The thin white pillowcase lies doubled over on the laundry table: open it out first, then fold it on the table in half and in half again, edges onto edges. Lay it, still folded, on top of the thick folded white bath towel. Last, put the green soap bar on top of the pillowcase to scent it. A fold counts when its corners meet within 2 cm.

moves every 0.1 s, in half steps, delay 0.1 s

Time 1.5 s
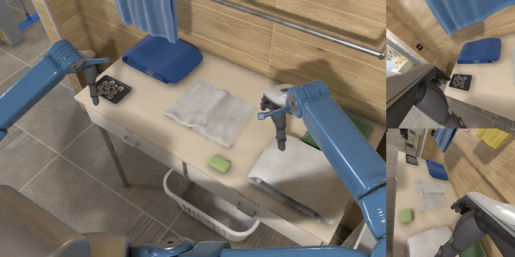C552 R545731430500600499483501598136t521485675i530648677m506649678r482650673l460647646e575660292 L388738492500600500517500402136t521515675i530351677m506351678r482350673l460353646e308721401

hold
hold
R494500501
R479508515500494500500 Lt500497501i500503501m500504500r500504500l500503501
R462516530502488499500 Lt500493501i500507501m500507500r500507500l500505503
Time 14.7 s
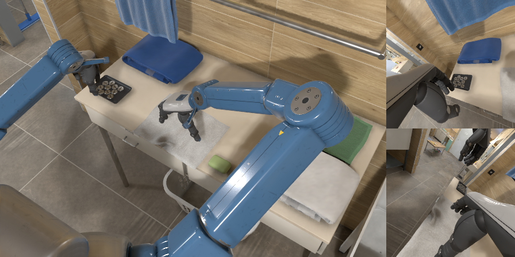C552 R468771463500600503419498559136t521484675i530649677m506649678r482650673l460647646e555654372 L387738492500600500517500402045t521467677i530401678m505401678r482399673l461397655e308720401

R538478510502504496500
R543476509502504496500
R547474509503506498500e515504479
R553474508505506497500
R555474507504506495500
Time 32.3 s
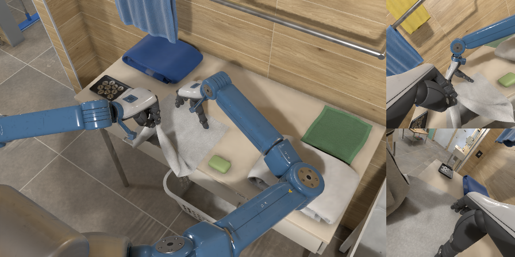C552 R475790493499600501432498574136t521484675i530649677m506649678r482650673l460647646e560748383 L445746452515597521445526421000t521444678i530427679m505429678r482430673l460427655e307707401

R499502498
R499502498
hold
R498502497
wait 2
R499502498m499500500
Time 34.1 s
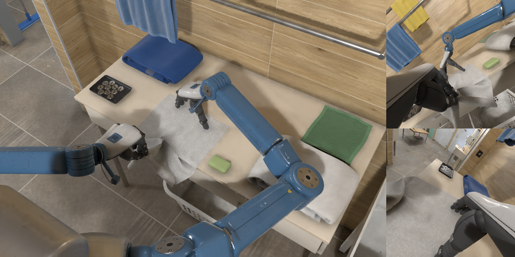C552 R475790493499600501432499574136t522484675i530649677m506650678r482650673l460647646e559748383 L430771432520594529446535423000t521444678i530427679m505429678r482430673l460427655e289729392

L483586471502502496500e477574469
R498502497t500501500 L485588479503502498500e484572470
L491588485503500498500e490572471
Rm500499500 L495590491505500497500e494570471
R498504497t501502501 L498588497505500497500e496570470
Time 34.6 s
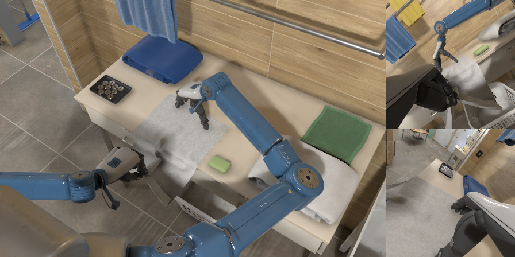C552 R475790493499600501432499574136t521483674i530649677m506650678r482650673l460647646e559748383 L428796427522592532446539425000t521444678i530427679m505429678r482430673l460427655e285749383

L499582498504500495500e499564470
Rt501503501 L499568498e499550475
L499550498503500498500e499538479
Rt501503501 L499526498e500522488
Le500508496
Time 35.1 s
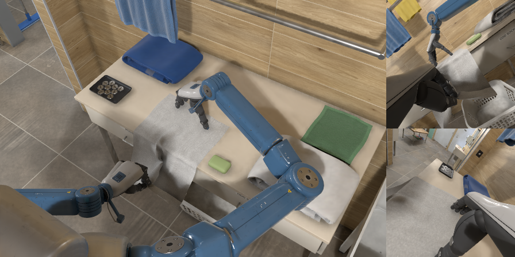C552 R475790493499600501432499574136t521483675i530649677m506649678r482650673l460647646e559748383 L428812427524591535447542426000t521444678i530427679m505429678r482430673l460427655e285761377

hold
Rt501503501 L499498498
hold
hold
hold
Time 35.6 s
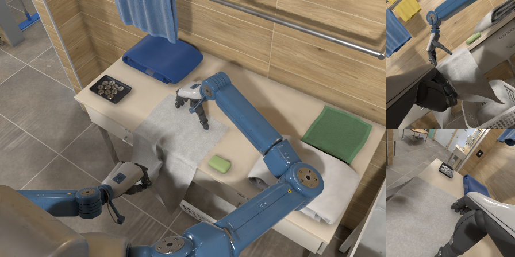C552 R475790493499600501432499574136t521484675i530649677m506649678r482650673l460647646e559748383 L428813427524591535447542426000t521444678i530427679m505429678r482430673l460427655e285761377

Rt501504501 L500498500
hold
hold
Rt501504501
hold
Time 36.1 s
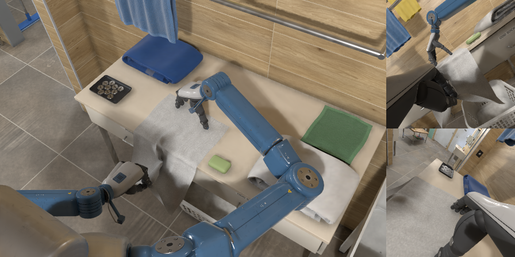C552 R475790493499600501432499574136t521484675i530649677m506649678r482650673l460647646e559748383 L428813428524591535447542426000t521444678i530427679m505429678r482430673l460427655e285761377

Rt501505502m499499501
hold
hold
R499504498t501505501 Lt501488496i499507498m500499499r500498500l500498500
Lt501501498i500495500m500489500r500491500l497488501
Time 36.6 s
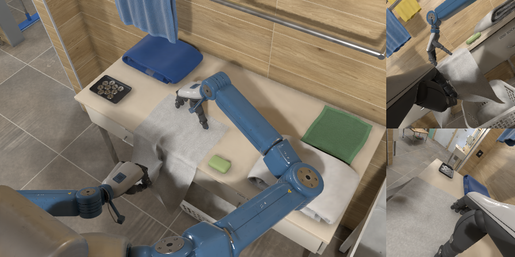C552 R475790493499600501432499574136t522486676i530649677m505649678r482650673l460647646e559748383 L428813428524591535447542426000t521444678i530427679m505429678r482430673l461427655e285761377

Rt501504501 Lt501515499i500482500m500484500r499473502l499477501
Rm500499500 Lt501520499i500479500m500478501r500479501l501482500
Li500480499m500486500r501489499l502488499
Rt501503500 Lt500508500i500489499m500490501r500494498l502492499
Lm500496500r500495499
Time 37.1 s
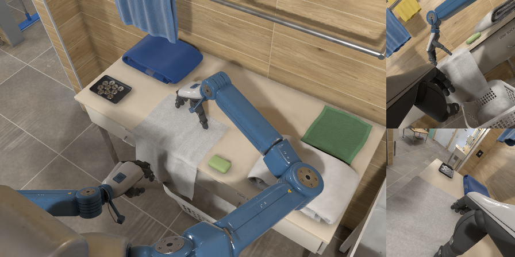C552 R475790493499600501432499574136t522487676i530649677m505649678r482650673l460647646e559748383 L428813428524591535447542426038t521464676i530404679m505405678r483407673l461403655e285761377

Rt500502500m501499500 Ll500496500
R498502497t500502500
hold
hold
R498504497
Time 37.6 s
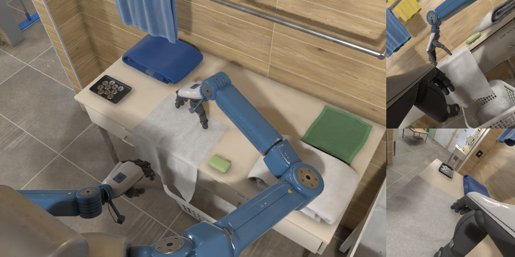C552 R475790493499600501432499574136t522488675i530649677m506649678r482650673l460647646e559748383 L428813428524591535447542426040t521464677i530403678m505403678r482402673l461399655e285761377

hold
Rm500500499
Rt500501500 L495492496
L491480489
L486464480
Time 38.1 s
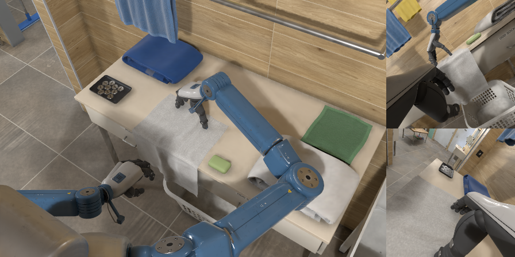C552 R475790493499600500432499574136t522488675i530649677m506649677r482650673l460647646e559748383 L427811427524591535447542426040t521464677i530403678m505403678r482402673l461399655e284761377

Rm499500501 L479452473e479472501
L474444471e474464499
R497502499 L470440474500500500500e470460497
L467440476e468458493
L464442479e467458492
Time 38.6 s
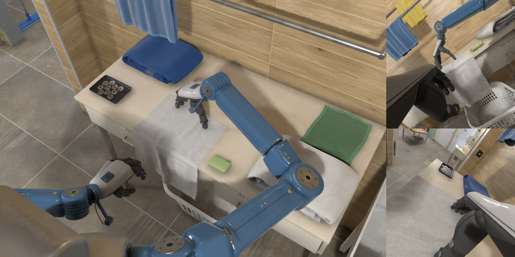C552 R475790493499600501432499574136t522488675i530649677m505649678r482650673l460647646e559748383 L420796420525590535448543426040t522464677i530403678m505403678r482402673l461399655e276752375

L467452484e469460491
L474462488e477468493
L483472491500500500500e485478495
Rm501500500 L492488495e495490499
R499504498 L498496497e498494501
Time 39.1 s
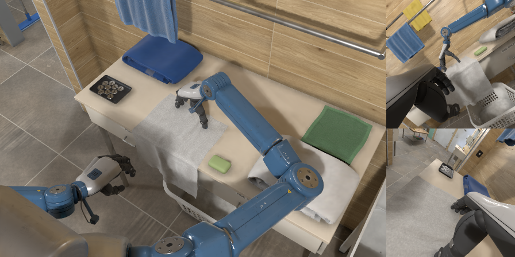C552 R475790493499600501432499574136t522488675i530649677m505649678r482650673l460647646e559748383 L414787417525590535448543426040t521464677i530403678m505403678r482402673l461399655e271746373

hold
hold
R498504497m500500501
hold
hold
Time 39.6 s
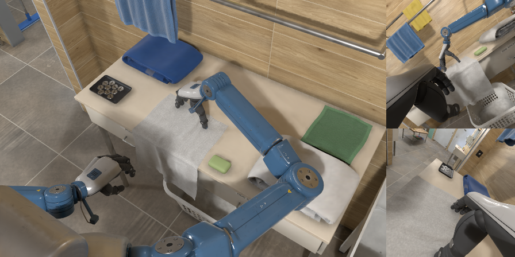C552 R475790493499600501432499574136t522488675i530649677m506649678r482650673l460647646e559748383 L414788417525590535448543426040t522464677i530403678m505403678r482402673l461399655e271745374

hold
hold
hold
Rm499500500
hold
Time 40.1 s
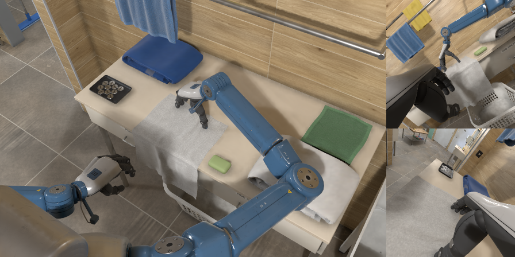C552 R475790493499600501432498574136t522488675i530649677m506649678r482650673l460647646e559748383 L414788417525590535448543426040t522464677i530403678m505403678r482402673l461399655e271745374

hold
Rm500500499
hold
hold
R499502498
